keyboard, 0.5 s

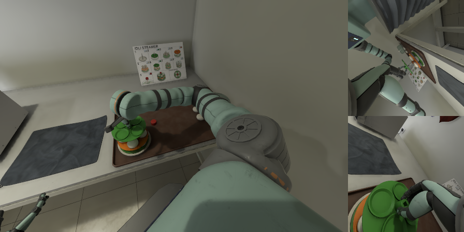R -206 402 323, 1 100 1, -65 0 76, 16, tips 12 25 104, 18 53 105, 3 55 105. L -420 409 36, -34 21 91, -94 0 -35, 81, tips 13 10 103, 18 -89 104, 3 -90 105. Base. Head -44 47. Camera 1550, 0 73 68, 100 -1 0

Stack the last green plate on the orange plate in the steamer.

R> f13 w1 x15
